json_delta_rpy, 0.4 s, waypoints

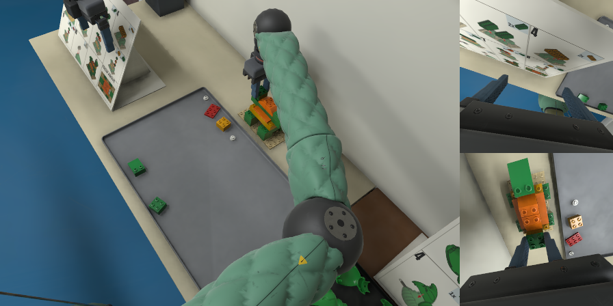R 935 97 890, 0 0 -100, -99 15 0, 30. L 671 465 997, 0 0 -100, 0 -100 0, 110. Camera 383 -284 1594, 41 35 -84, 71 -70 5

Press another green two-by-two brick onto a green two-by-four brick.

{"right": {"position": {"x": -0.8, "y": 0.0, "z": -5.8}, "rotation": {"roll": 0.0, "pitch": 0.0, "yaw": -0.5}, "grip": 0.19}, "left": {"position": {"x": -0.1, "y": 0.0, "z": 0.0}}}
